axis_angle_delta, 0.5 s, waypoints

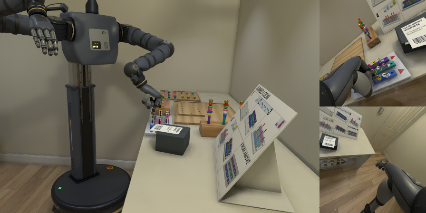R 415 -400 351, 0 0 -100, 98 -18 0, 96, tips 15 -30 113, 21 123 113, 4 124 114, -13 124 110, -29 118 91. L 531 22 83, 0 0 -100, -68 -73 0, 0, tips 21 -44 81, 17 -46 124, 6 -44 75, -10 -40 66, -22 -38 60. Base. Camera 1311 -761 410, -66 70 -26, 72 69 4

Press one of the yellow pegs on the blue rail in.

right position: 0.0 0.0 0.0; thumb: 0.0 0.0 0.0; index: 0.0 0.0 0.0; middle: 0.0 -0.1 0.0; ring: 0.0 0.0 0.0; little: 0.0 0.1 -0.1
left position: 0.0 -0.1 -0.8; rotation: 0.74 0.66 -0.14 0.1; thumb: 0.0 0.0 0.0; index: -0.1 -0.2 0.0; middle: 0.0 0.0 0.1; ring: 0.0 0.0 0.0; little: 0.0 0.0 0.0
base: 0.0 0.0 0.0
